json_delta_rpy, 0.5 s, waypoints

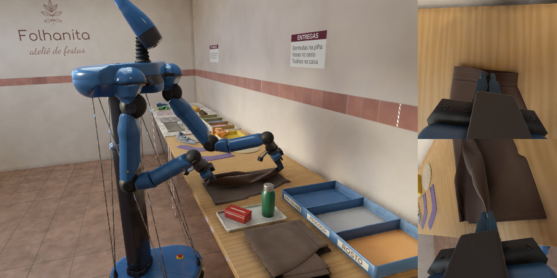R 364 7 100, 22 64 -74, 47 -73 -50, 3. L 687 312 73, 33 37 -87, 44 -87 -21, 8. Base. Camera 755 -1350 720, -28 92 -28, 96 28 -4

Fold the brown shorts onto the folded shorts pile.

{"right": {"position": {"x": 14.8, "y": -20.8, "z": -23.3}, "rotation": {"roll": 7.2, "pitch": 4.5, "yaw": -0.1}, "grip": 0.06}, "left": {"position": {"x": 2.3, "y": -5.9, "z": -9.5}, "rotation": {"roll": 13.6, "pitch": 3.9, "yaw": 4.4}, "grip": 0.07}, "base": {"forward": 0.1, "left": -0.1, "turn_left": 0.0}}
